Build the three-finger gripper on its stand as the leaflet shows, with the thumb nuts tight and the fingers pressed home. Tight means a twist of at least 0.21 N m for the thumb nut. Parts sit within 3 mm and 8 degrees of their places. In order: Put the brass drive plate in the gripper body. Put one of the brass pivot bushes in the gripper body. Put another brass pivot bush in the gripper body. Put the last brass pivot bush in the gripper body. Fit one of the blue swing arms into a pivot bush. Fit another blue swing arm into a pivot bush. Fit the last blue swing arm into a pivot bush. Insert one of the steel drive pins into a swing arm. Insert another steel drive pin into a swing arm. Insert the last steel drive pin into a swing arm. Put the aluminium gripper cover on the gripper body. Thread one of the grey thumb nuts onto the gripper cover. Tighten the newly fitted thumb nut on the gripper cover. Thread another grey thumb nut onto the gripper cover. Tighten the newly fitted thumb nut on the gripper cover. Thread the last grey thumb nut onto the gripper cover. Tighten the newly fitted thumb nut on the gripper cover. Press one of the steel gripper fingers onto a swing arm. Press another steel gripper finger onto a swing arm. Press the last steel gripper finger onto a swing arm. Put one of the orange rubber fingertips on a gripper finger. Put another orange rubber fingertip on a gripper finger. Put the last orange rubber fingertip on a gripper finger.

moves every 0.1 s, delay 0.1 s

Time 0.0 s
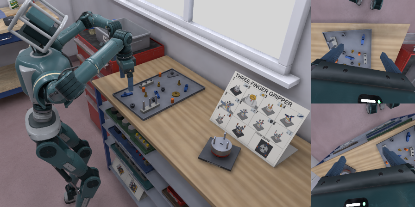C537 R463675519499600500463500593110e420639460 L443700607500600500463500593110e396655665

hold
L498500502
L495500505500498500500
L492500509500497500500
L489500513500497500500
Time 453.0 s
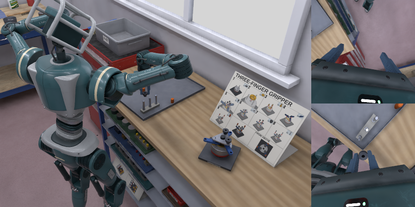C537 R483719561499600502600501506027e521647498 L375688620500600500400500505110e302653617

R537498468500492499500
R536499469500492499500
R536499468499492499500
R536498467499492499500e483553467
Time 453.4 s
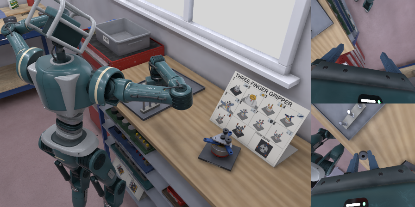C537 R499718547498600503598501518027e520667473 L375688620500600500400500505110e302653617

R538498467499492499500
R538499467498492499500
R537498468499492499500e482521481
R536498468499492499500e483507480
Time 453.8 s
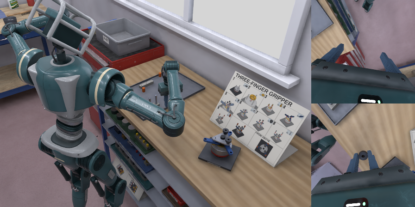C537 R515717532498600502595501531027e511688461 L375687620500600500400500505110e303654617

R536498467499492499500e485502482
R536498468499492499500
R536498469499492499500
R537497469499492498500
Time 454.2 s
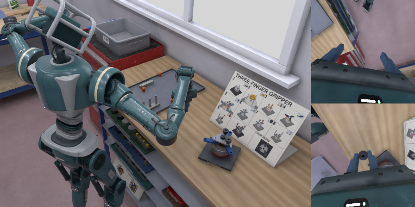C537 R530716518498600502590501543027e504692453 L375688620500600500400500505110e302654617

R538498469499492498500
R538499468499492499500
R537499467499492499500e499494497
R536498468499492499500
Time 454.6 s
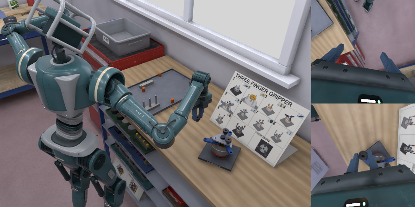C537 R546716504499600502584500554027e502694452 L375688620500600500400500505110e302654617

R533500469
R530504472
R522509480
R514514488
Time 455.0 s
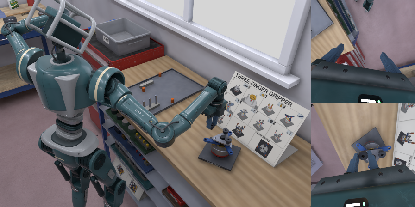C537 R559716491499600502580500560027e502691451 L375688620500600500400500505110e302653617

R507513494
R502509498
R500505500
hold
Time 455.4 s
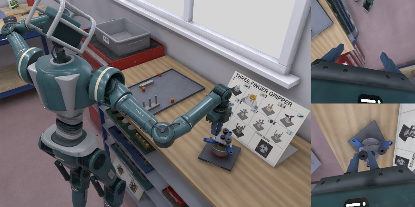C537 R563722487499600501580500560027e502692451 L375688620500600500400500505110e302653617

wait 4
R499499500
R498500500
R498501500
R498501500
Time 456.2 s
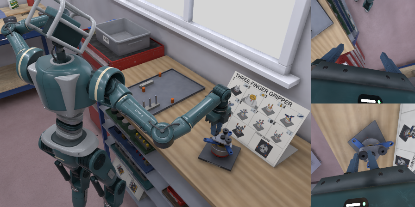C537 R562722487500600501580500560027e501692450 L375688620500600500400500505110e302653617

R499501500
R500501500
R500502500
R500502500
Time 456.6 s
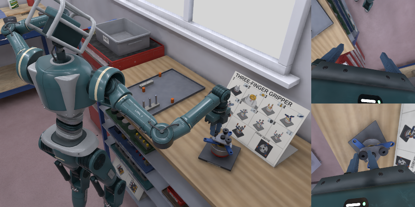C537 R562723487500600501580500560027e501692450 L375688620500600500400500505110e302653617

R500502500
R500502500
R500502500
hold
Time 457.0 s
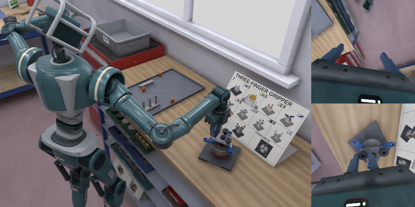C537 R562724487499600501580500560027e501693450 L375688620500600500400500505110e302653617

R500501500
R500502500
R500502500
R499503500
R499504501
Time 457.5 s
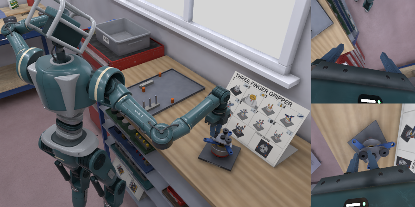C537 R562724487500600501580500560027e501693450 L375687620500600500400500505110e302653617

R499505501
R499503500
R500500500
hold
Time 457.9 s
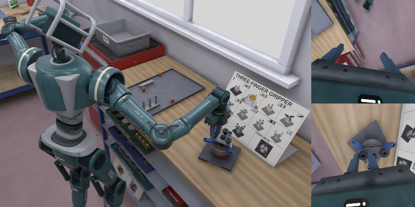C537 R562725487500600501580500560027e500693450 L375688620500600500400500505110e302653617

hold
hold
hold
hold
R499500500500510500500
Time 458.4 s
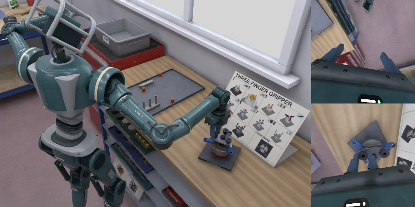C537 R562725488500600501580500560026e501693450 L375688620500600500400500505110e302653617

R499500500500523500500
R500500500500537500500
R500500500500547500500
R500500500500551500500
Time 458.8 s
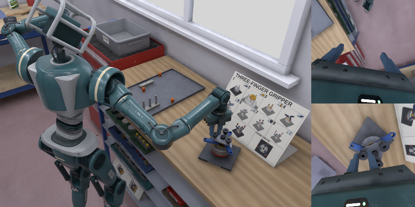C537 R562725488500600501595500530026e501694451 L375687620500600500400500505110e302653617

R500500499500551500500
R499500499500552500500e500497499
R499500500500552500500
R499500500500551501500
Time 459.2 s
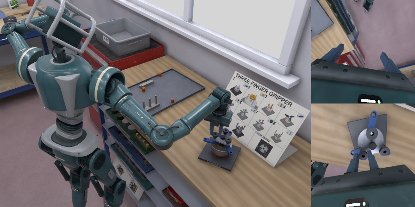C537 R563725487502600500583499445026e501695451 L375687620500600500400500505110e302653617

R499500500500551501500e500498499
R498500500500552500500
R498500500500552500500e499502499
R498500501501552501500
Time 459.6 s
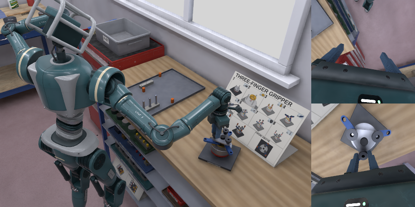C537 R563725487502600500519499402026e501695451 L375688620500600500400500505110e302653617

R497500501501552501500e499497498
R497500501500551500500
R497500501500551500500
R497501501501552501500e499499498
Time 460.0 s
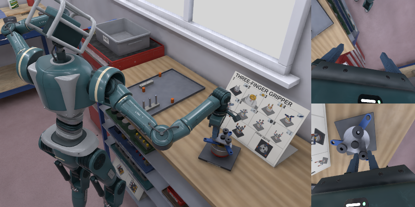C537 R563725486502600499443500418026e501695451 L375687620500600500400500505110e302653617

R497501501501552501500
R497501501501551501500
R497501502501549501500e500503501
R498501502500541501500e499496498
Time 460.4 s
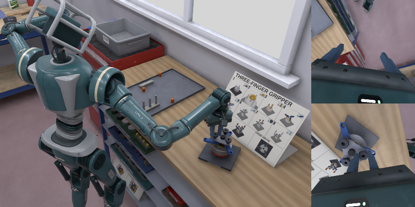C537 R563725486501600499402500483026e501696451 L375687620500600500400500505110e302653617

R498501502500529501500
R498501502500515501500
hold
hold
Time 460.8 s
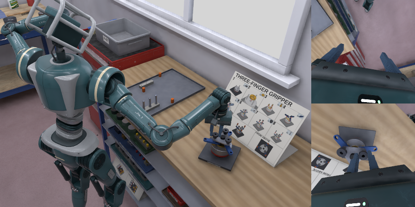C537 R563725486500600498402500519026e500695451 L375687620500600500400500505110e302653617

R500500500500500500500
hold
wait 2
R500500501500499500514
R500500501500500500509
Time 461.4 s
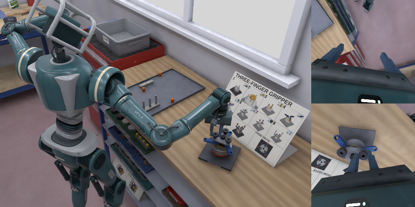C537 R563725486500600498402500520026e501695451 L375688620500600500400500505110e302653617

R500500500500500500500
hold
R500500500500499500500
R499500501501491500500
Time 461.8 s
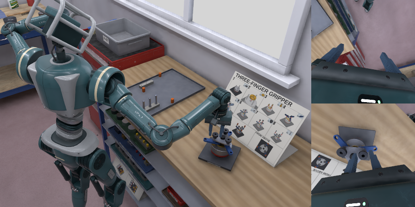C537 R563725486500600498402500520035e501695451 L375688620500600500400500505110e302653617

R499501501501479500500
R499501500500466500500
R500500500500454500500
R500500500500449500500
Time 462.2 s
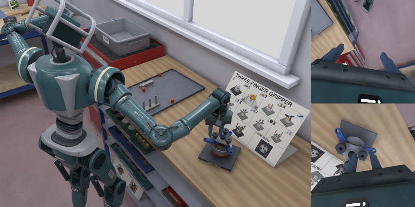C537 R562726486500600499401500489035e500695451 L375688620500600500400500505110e302653617

R500500500500448500500
R500500500500447500500
R500500500500447500500
R500500500500447500500
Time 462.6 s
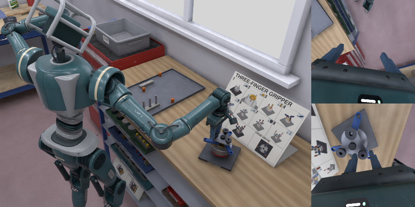C537 R562726487500600499439500421035e500692450 L375688620500600500400500505110e302653617

R500500500500447500500
R501500500500448500500e500492497
R501500500500448500500e500498499
R500500501500447500500
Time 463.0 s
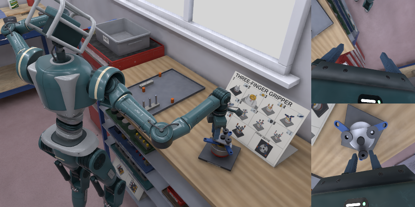C537 R562726487501600500505500400035e500690449 L375688620500600500400500505110e302653617

R500500501500447500500
R500500500500448500500
R500500500501448500500
R500500500501447500500e499505502
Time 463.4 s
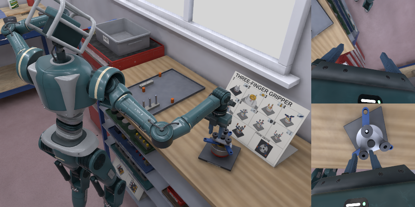C537 R562726487501600500582500442035e500689449 L375687620500600500400500505110e302653617

R500500500500447500500
R500500500500447500500
R500501499500448500500
R500500500500448500500e500504501
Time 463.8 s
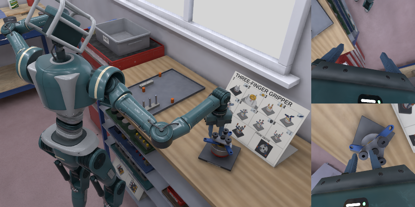C537 R562726487500600501598500520035e500690449 L375688620500600500400500505110e302653617

R500499500500448500500
R500500500500456500500
R500500500500468500500
R500500500500482500500
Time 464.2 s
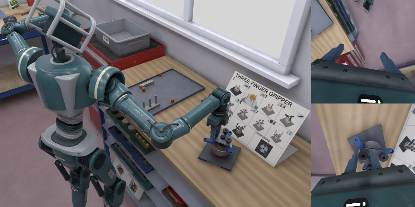C537 R562726487499600501563500577035e500690449 L375688620500600500400500505110e302653617

R501500500500493500500
R501500500500499500500
R500500500500501500482
hold
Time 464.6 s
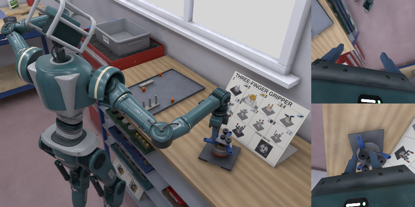C537 R562726487499600501544500590035e500690449 L375688620500600500400500505110e302653617

R500500500500500500500
hold
hold
hold
R500500500500511500500
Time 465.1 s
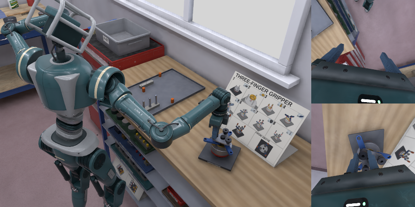C537 R562726487499600501544500590027e500690449 L375688620500600500400500505110e302653617

R500500500500524500500
R500500500500537500500
R500500500500548500500
R500500500500552500500
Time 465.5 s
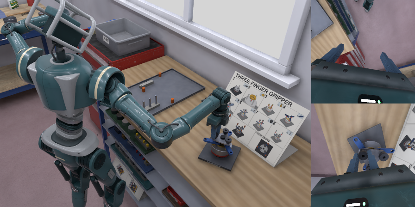C537 R562726487499600501572500570027e500691449 L375688620500600500400500505110e302653617

R499500500500552500500
R499500500500552500500
R499500500500553500500
R499500500500553500500
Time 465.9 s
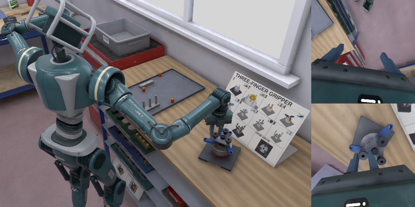C537 R563726487500600501600500507027e500693450 L375687620500600500400500505110e302653617

R499500500500553500500
R499500500500553500500e500500499
R498500500500552500500
R498500500500552500500
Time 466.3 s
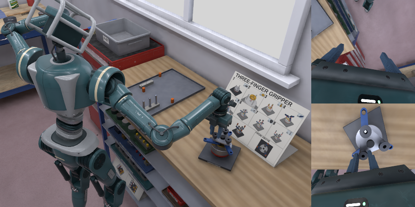C537 R563726487501600501567500425027e501695451 L375688620500600500400500505110e302653617

R498500500500553500500e499499499
R498500500500553501500e499494497
R498500500500552501500
R498500501500552501500
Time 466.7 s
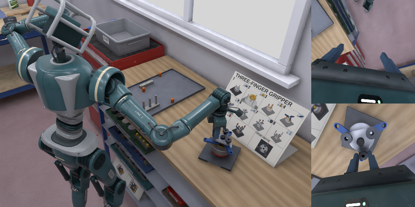C537 R563726487502600500492500400027e500695451 L375687620500600500400500505110e302653617

R498500501500552501500e500499499
R499500501500553500500
R499500501500553500500
R499500501501552500500e499499499
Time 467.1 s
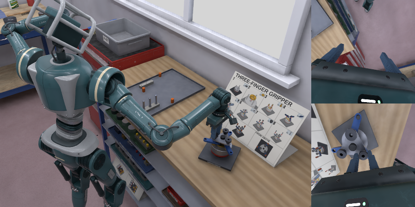C537 R563726486501600499422500437027e501695451 L375688620500600500400500505110e302653617

R499500501501550500500e499494497
R499500501500541500500
R499500502500530500500
R499500502501516500500
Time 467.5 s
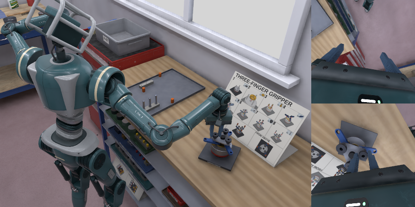C537 R563726486500600498400500505027e500695451 L375687620500600500400500505110e302653617

hold
hold
R500500500500500500500
hold
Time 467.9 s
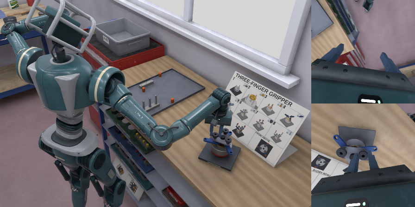C537 R563726486500600499402500520027e500696451 L375687620500600500400500505110e302653617

hold
hold
R500500501500500500515
R500500501500500500508
hold
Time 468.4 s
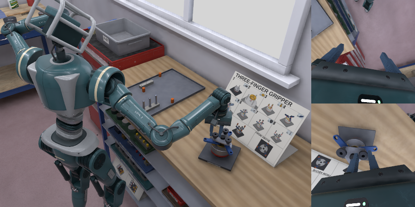C537 R563726486500600499402500520031e500696451 L375688620500600500400500505110e302653617

hold
R500500500500499500500
R500500500500490500500
R499500501500479500500
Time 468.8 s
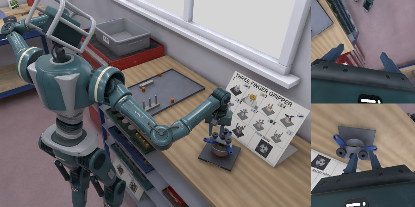C537 R563726487500600499402500519035e500696451 L375688620500600500400500505110e302653617

R499499501500466500500
R500499500500455500500
R501500500500450500500
R501500500500448500500
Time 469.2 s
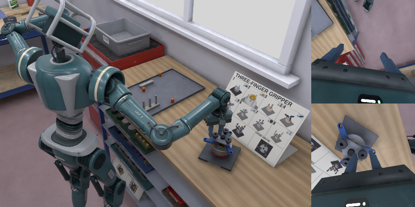C537 R562726487500600499405500470035e500694451 L375688620500600500400500505110e302653617

R500500499500448500500
R500500499500448500500
R500500500500448500500
R499501500500448500500
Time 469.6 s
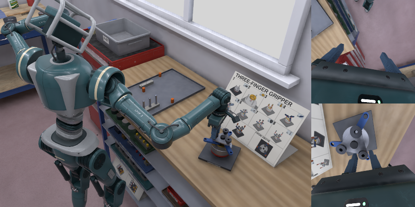C537 R563726487501600499455500411035e500692450 L375688620500600500400500505110e302653617

R499501500500448500500
R500500500500448500500
R501500500500448500500
R500500500500448500500e500501500
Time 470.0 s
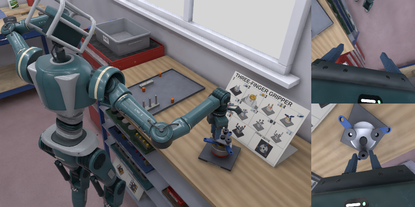C537 R563726487501600500532500405035e500690449 L375688620500600500400500505110e302653617

R500500500500448500500
R500500500500448500500
R500499500500448500500e500501501
R500499500500448500500
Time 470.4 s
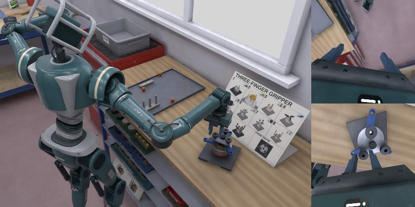C537 R562726487501600501590500457035e500690449 L375688620500600500400500505110e302653617

R500501499500448500500
R500501499500448500500
R500500500500448500500
R500500500500448500500e500505502
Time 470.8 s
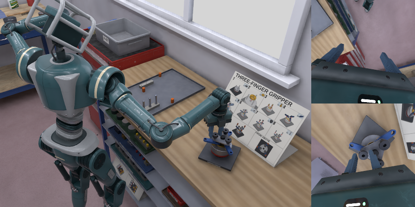C537 R562726487500600501594499535035e500689448 L375688620500600500400500505110e302653617

R499500500500448500500
R500500500500449500500
R500500499500457500500
R500500500500468500500
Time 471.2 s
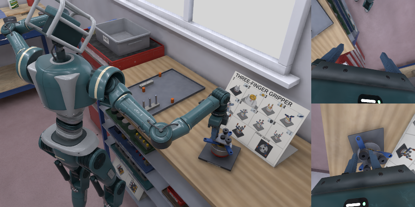C537 R562726487500600501549499587035e500690448 L375687620500600500400500505110e302653617

R500500500500482500500
hold
R500500500499499500500
R500500500499500500482
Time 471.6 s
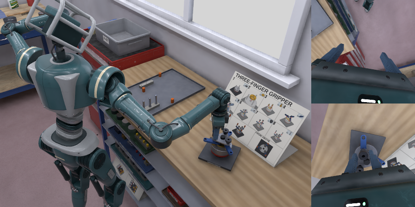C537 R562726487499600501511499599035e500689448 L375688620500600500400500505110e302653617

hold
hold
hold
hold
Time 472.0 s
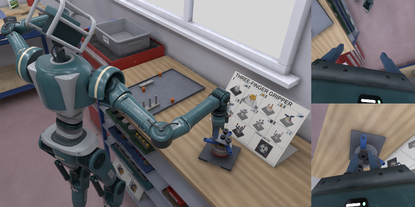C537 R562726487499600500511500599027e500689448 L375688620500600500400500505110e302653617

hold
R500500499500511500500
R500500499500524500500
R500500499500537500500
R500500499500547500500
